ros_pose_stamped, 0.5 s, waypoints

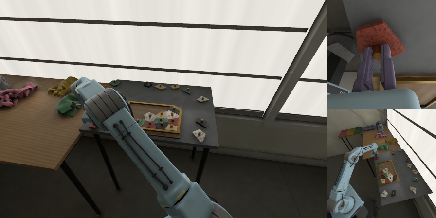R 701 189 873, 0 1 -100, 91 -42 0, 12. Base. Head -27 40. Camera 16 146 1446, 68 -35 -64, -45 -89 0
pose: {position: {x: 0.7012, y: 0.1892, z: 0.8729}, orientation: {x: -0.841, y: -0.540, z: -0.001, w: 0.002}}
gripper: {position: 0.0120}
base: {forward: 0.0000, left: 0.0000, turn_left: 0.000}
head: {pan: -0.470, tilt: 0.698}

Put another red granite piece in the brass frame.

pose: {position: {x: 0.6911, y: 0.1258, z: 0.9259}, orientation: {x: -0.871, y: -0.490, z: -0.001, w: 0.001}}
gripper: {position: 0.0072}
